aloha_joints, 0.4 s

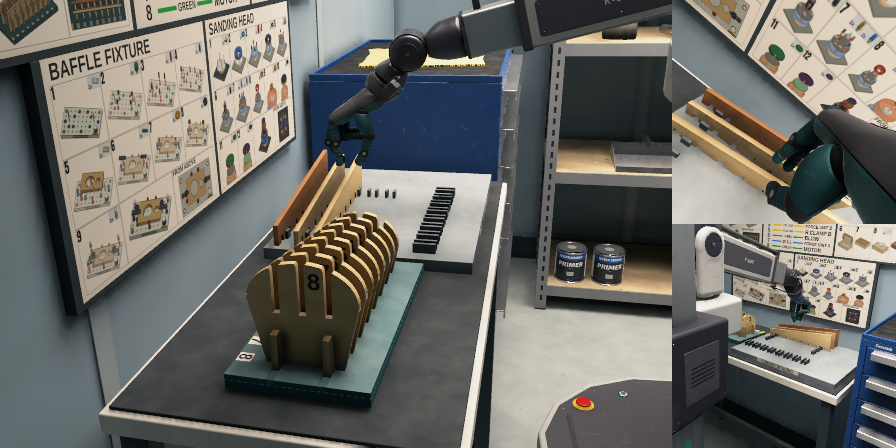R joints 2 76 71 -4 -39 6, 695 -18 143, 0 0 -100, 99 -11 0, 20, tips 15 30 122, 23 66 123, 6 65 123, -9 31 78, -19 32 70. Torso joints 713. Base. Camera 506 1283 518, 16 -92 -36, -99 -15 -4
[0.041, 1.325, 0.071, -0.064, -0.681, 0.104, 0.22, 0.015, 0.030, 0.122, 0.023, 0.066, 0.123, 0.006, 0.065, 0.123, -0.009, 0.031, 0.078, -0.019, 0.032, 0.070, 0.713, 0.000, 0.000, 0.000]

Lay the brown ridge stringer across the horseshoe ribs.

[0.040, 1.325, 0.070, -0.064, -0.681, 0.105, 0.22, 0.015, 0.030, 0.123, 0.023, 0.065, 0.124, 0.006, 0.065, 0.123, -0.009, 0.031, 0.077, -0.017, 0.032, 0.071, 0.713, 0.075, -0.050, 0.002]
